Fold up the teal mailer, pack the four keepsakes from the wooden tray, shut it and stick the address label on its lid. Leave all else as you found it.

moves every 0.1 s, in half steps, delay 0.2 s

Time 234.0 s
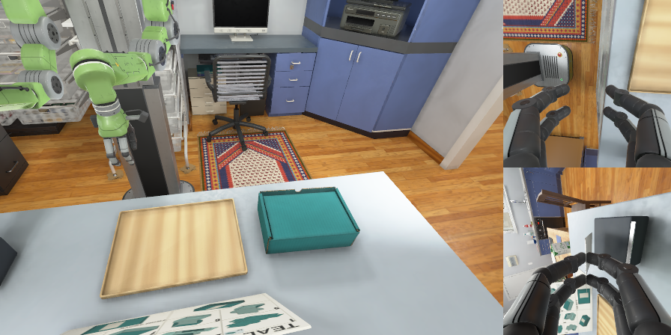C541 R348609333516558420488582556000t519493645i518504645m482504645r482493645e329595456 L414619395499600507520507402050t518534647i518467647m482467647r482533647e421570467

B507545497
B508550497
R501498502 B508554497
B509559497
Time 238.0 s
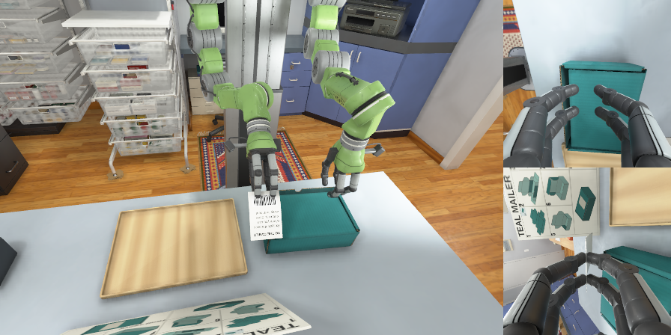C541 R518609353511557419491582557000t519494645i518505645m482504645r482493645e475596469 L565619366499600504514504401017t518515647i518482647m482482647r482518647e565566443

R596506544502500499500 L520498448t500497501i500503501m500503501r500497501
R589504542 Lt500498501i500501502m500501502r500499502
R556502530 Lt500496501i500503501m500504501r500496501
Lt500495500i500505500m500505500r500495500
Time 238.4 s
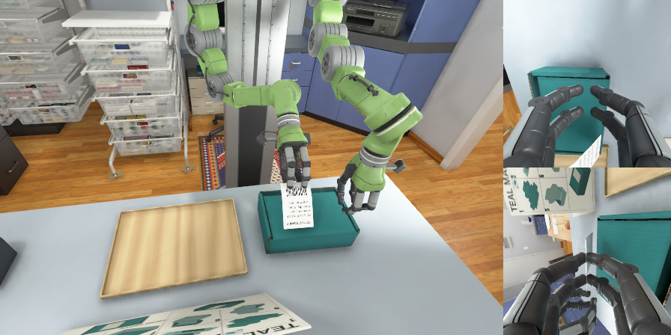C541 R538610362510558419491582557000t519494645i518505645m482504645r482493645e480595468 L571619353500600502513502401008t518512647i518487646m482488646r482513646e568558430

Lt500495500i500505500m500505500r500494500
Lt500496500i500505500m500506500r500494500
L497502500t500498499i500502499m500502499r500498499
Lt500493497i500509496m500509496r500491496
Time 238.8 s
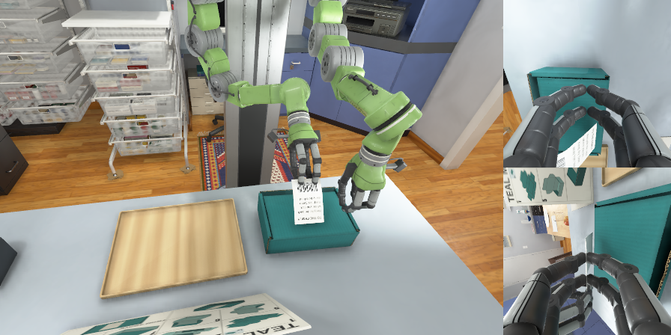C541 R543610365511558419491582557000t519494645i518505645m482504645r482493645e483594467 L571619353500600501513501401000t518506647i518492647m482492647r482507647e568558430

R498502501 Lt500489494i500516492m500515492r500485492
R497502502 Lt500487494i500518491m500518491r500482491
hold
Li500517492
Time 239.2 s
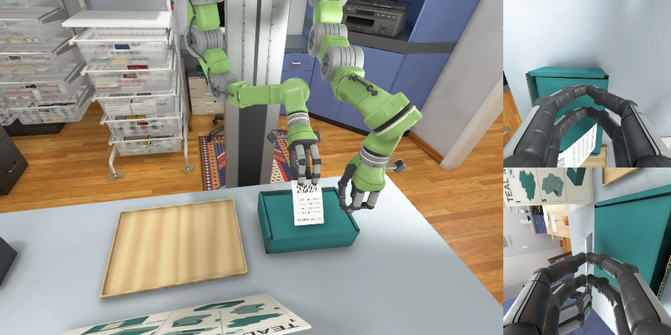C541 R543610364511558419491581557000t519494645i518505645m482504645r482493645e483594467 L571619353500600501513501401000t518504646i518493646m482494646r482506646e568558430

hold
hold
R499518498
R498534497
R496542498
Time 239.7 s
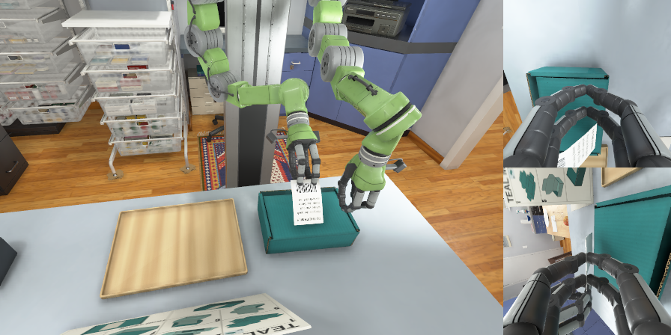C541 R542610364511558419491582557000t519494645i518505645m482504645r482493645e483595468 L571619353500600501513501401000t518504646i518493646m482495646r482505646e568558430

R497538500 L494502502
R497532505 L468508498
R496528511499500498500 L438516495
R494528515 L419520495
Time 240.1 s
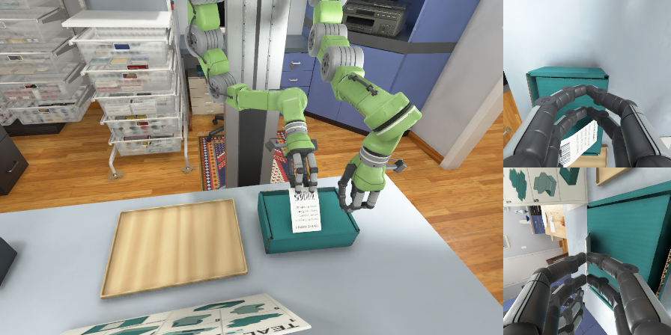C541 R542617363511558419491581557000t519494645i518505645m482504645r482493645e482596468 L570619353500600501513501401000t518504646i518493646m482495646r482505646e568558430

R494528518 L416520497
R494526515 L422522498
R497526512 L432524500498500501500
R499526511 L446528502
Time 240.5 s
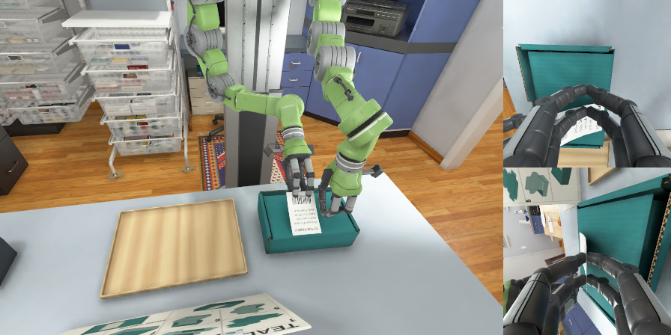C541 R542622365511558419492582557000t519494645i518505645m482504645r482493645e480597470 L558622351500600501513501401000t518504646i518493646m482495646r482505646e561558428

R500524510 L460530504
R501514507 L478530505
L492526503
L499522506
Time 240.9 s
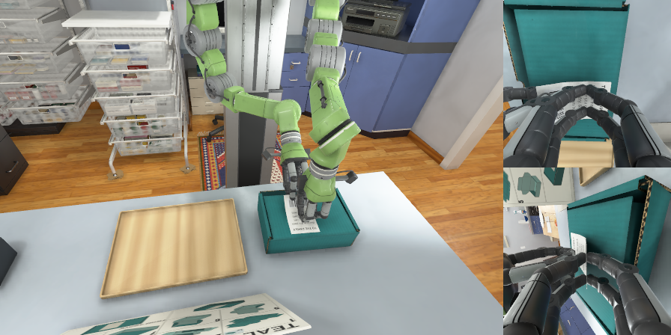C541 R541627367511558419492582557000t519494645i518505645m482504645r482493645e478598472 L545628351500600501513501401000t518504646i518493646m482495646r482505646e555558427

L500524510
L500532510500500500500
L499538511m500516492
L499540511
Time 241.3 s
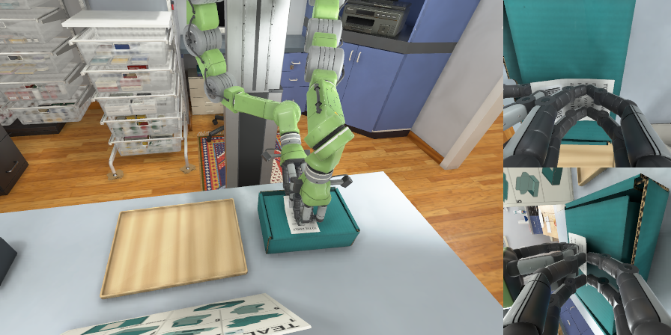C541 R541629368511558419492582557000t519494645i518505645m482505646r482493645e478598472 L543631351500600500513500401000t518504646i518494646m482495646r482506646e555559427

hold
hold
R500504497
hold
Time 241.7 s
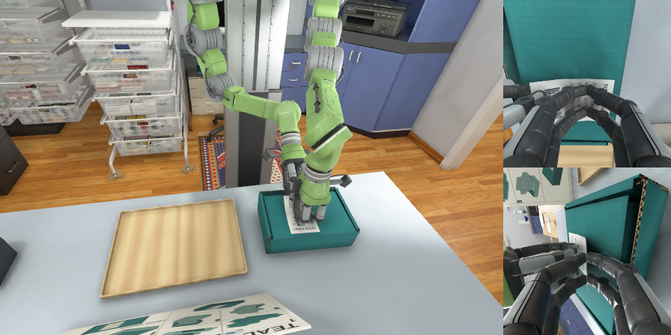C541 R541629368511557419492582557000t519494645i518505645m482505646r482493645e479598472 L543631351500600498513498401000t519504646i518494645m482495646r482505646e555559427

hold
hold
hold
Rm500485492r500519489
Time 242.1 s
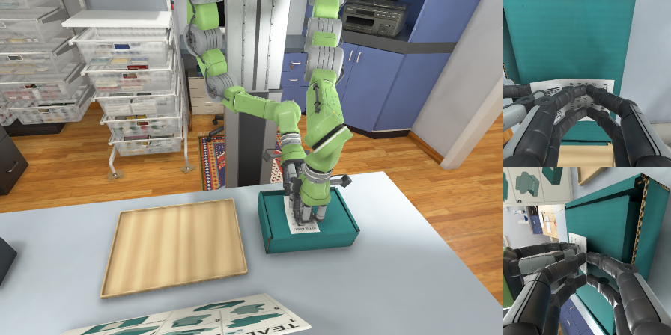C541 R541629368511558419492582557000t519494645i518505645m482505646r482494645e479598472 L543631351500600498513498401000t519504646i518494645m482495646r482505646e555559427

hold
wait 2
Rt500506498i500493497m500492497r500510496
Rt500499500i500499500m500499500r500501500
Ri500501500m500501500r500499500
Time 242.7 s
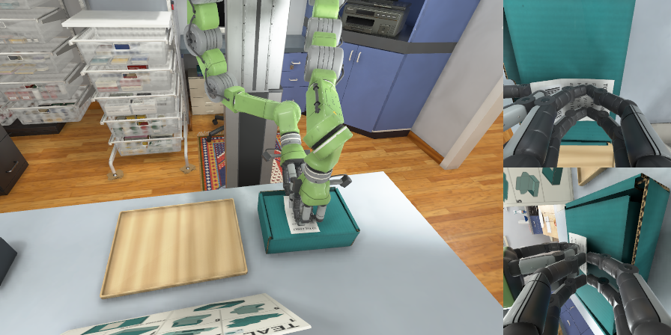C541 R541629368511558419492582557000t519494645i518505645m482505646r482494645e479598472 L543631351501600498513498401000t519504646i518494645m482495646r482505646e555559427

R499504498t500499500i500501500m500502500r500499500
Rt500499499i500502499m500502499r500498499
Rt500498499i500502499m500502499r500497499
Ri500502500r500498500
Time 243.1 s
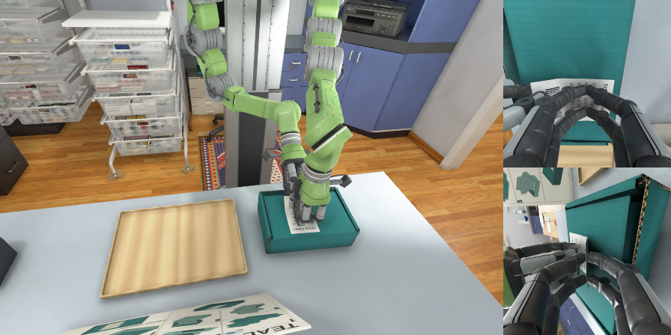C541 R541628368511557419492582557000t519492646i518507646m482507647r482492646e479598472 L543631351500600498513498401000t519504646i518493646m482495646r482505646e555559427

Rt500499500m500501499
R500502503t500495501i500507501m500508500r500495501
R497494510t500492502i500509501m500512500r500492501
R498488514m500510499
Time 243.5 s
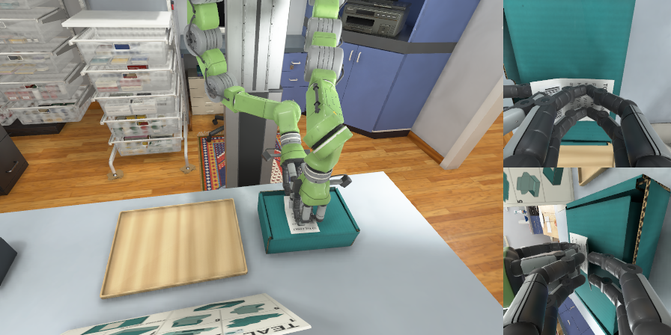C541 R541628368511557419492582557003t519490645i518509646m482510646r482490646e479598472 L543631351501600498513498401000t519504646i518493646m482495646r482505646e555559427

R498486517t500490501i500511500m500512498r500490501
R497488522t500492500i500510498r500490500
R495492527i500507497m500504500
R495494529t500496500i500504496m500499500r500494500
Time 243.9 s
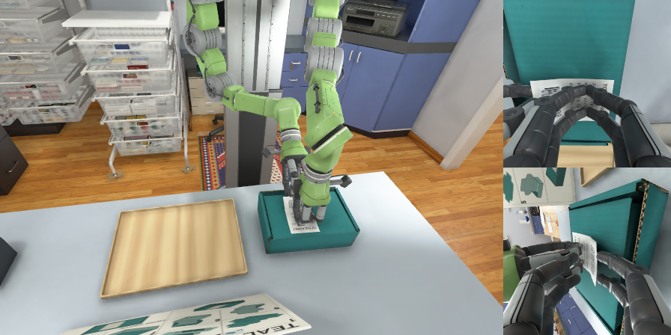C541 R541626369511557419492582556028t519480647i518524649m482524646r482481646e478598472 L543631351500600499513499401000t519503646i518493645m482494646r482505646e555559427

R495498527501502502500i500500499m500497501
R497502512i500498500r500500501
Ri500497501
Rt500501500r500501500
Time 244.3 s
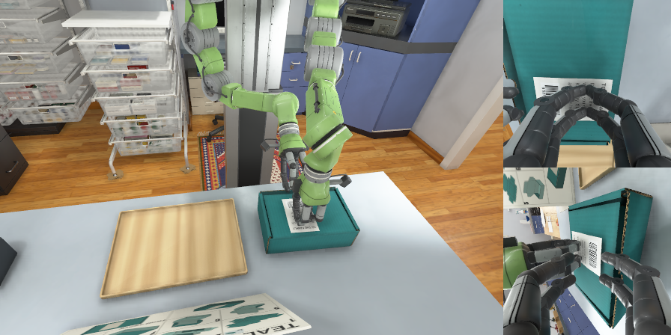C541 R540624374511557419492582556037t519475646i518528646m482525646r482474646e476598475 L543631351500600498513498401000t519503646i518493645m482495646r482505646e555559427

R500508497
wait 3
R502512496
hold
hold
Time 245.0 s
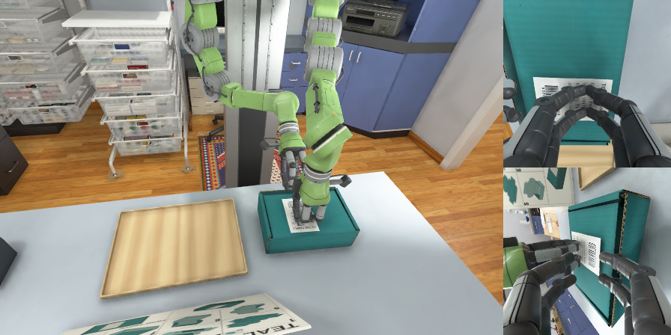C541 R540624375511557419492582557033t519476646i518525647m482525647r482475646e475598476 L543631351500600498513498401000t519503646i518493645m482495646r482505646e555559427

R502508499
hold
hold
R490500513
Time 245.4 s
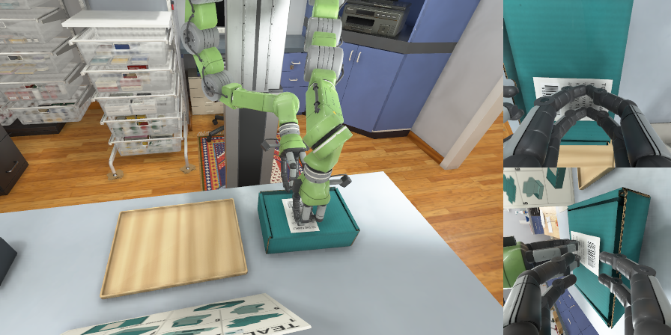C541 R540625375511557419492582557033t519476646i518525647m482525647r482475646e476598475 L543631351500600498513498401000t519503646i518493645m482495646r482505646e555559427

R482492529 L500538513t500490495i500517493r500484493
R477484536 L500534516t500495497i500512495m500511495r500490495
R473480534t500497500i500503500m500503500r500497500 L498528520t500501500i500504499m500503499r500497499
R458472528t500495500i500504500m500505500r500495500 L497522522t500511501i500493501m500491501r500509501
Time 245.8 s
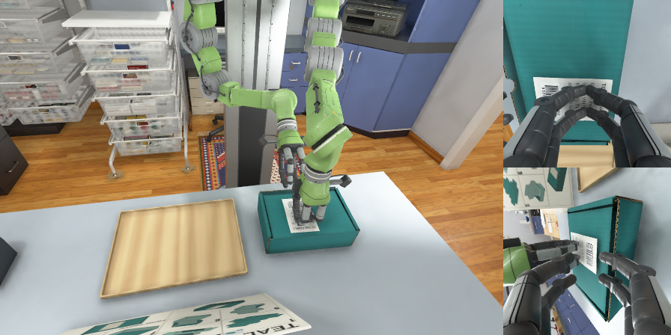C541 R538623379511557419492582557033t519476646i518525647m482525647r482475646e473598478 L543631351500600498513498401000t519503646i518493645m482495646r482505646e555559427

R442466520t500497500i500502500m500503500r500497500 L497516522t500505501i500496501m500495501r500504501
R430458514t500494500i500506500m500507500r500494500 L497516522t500511501i500491501m500490501r500508501
R425462511t500497500i500503500m500503500r500497500 L498516520t500507501i500493502r500505501
R427464511t500493500i500508500m500507500r500493500 L499518518t499512500i500488501m500487501r500510500
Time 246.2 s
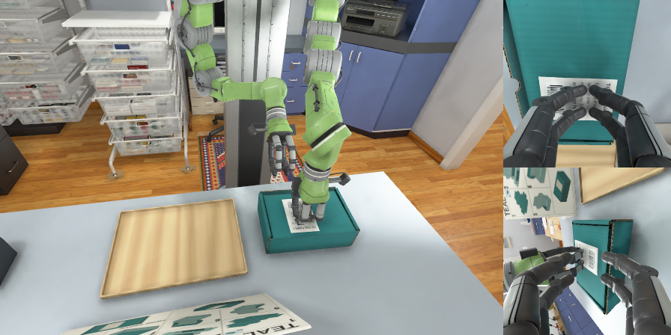C541 R528616384511557419492582557040t519472646i518528647m482528647r482472646e466597484 L542631353500600499513499401003t519510646i518491645m482491646r482511646e555561429

R437466511t500493500i500507500m500507500r500493500 L499518518t499508501i500491501m500492501r500507501
R462480507 L501518517t499513501i500485501m500489501r500511501
R486494501 L500518516t500517500i500481500m500485500r500516500
L501520512t500523499i500476499m500478499r500522499
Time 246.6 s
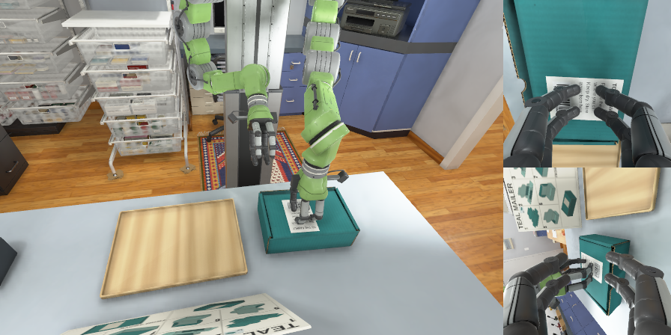C541 R514608386511557419492582557056t519464646i518536647m482536647r482464647e459595492 L542631355500600499513499401022t518520646i518481646m482481646r482520646e555563432

R502502499i500501500 L501522507t500527499i500473498m500473499r500528499
L504524505t500529498i500471497m500470497r500532498
L502528503t500526498i500478498m500472497r500531498
Lt500517498i500497501m500480497r500527498
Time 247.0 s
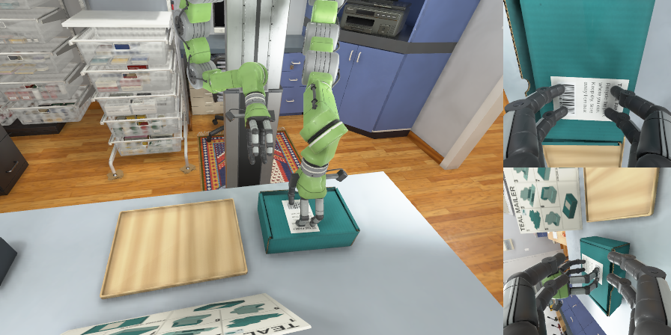C541 R514607386511557419492582557059t519462646i518537647m482538647r482463646e459595493 L542632356500600499513499401073t518544645i518456645m482458646r482538644e555564433

Lt500497501i500507502m500500501r500524499
Lt500486503i500511503m500512503r500519500
Lt500485503i500512503m500514503r500503502
Lm500509502r500486504
